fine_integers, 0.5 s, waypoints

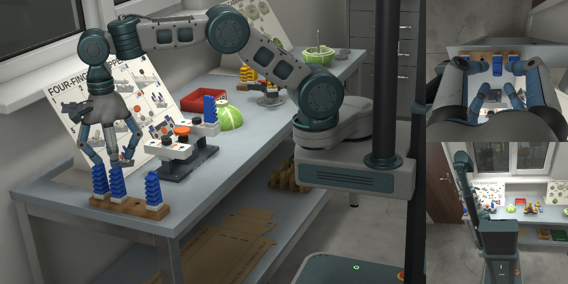R 507 438 136, 0 -1 -100, 65 -76 0, 50, tips 0 -35 157, 34 0 157, 0 35 157, -35 0 157. Base. Camera -301 1475 706, 43 -81 -40, -90 -43 -9
50743,43757,13595,29391,10929,-36,5039,0,-3470,15703,3414,0,15718,0,3469,15708,-3458,0,15711,0,0,0

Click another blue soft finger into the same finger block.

50888,43837,5535,29379,11133,47,5043,0,-3414,15701,3389,0,15730,0,3473,15728,-3491,0,15721,0,0,-4
